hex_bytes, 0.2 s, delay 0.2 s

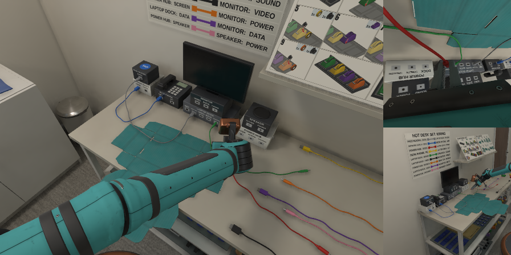R 141 658 520, 0 70 72, -100 -1 1, 11. Camera 1555, 2 73 68, 100 -3 0

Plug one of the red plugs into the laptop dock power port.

75487490D9487A9930FFF
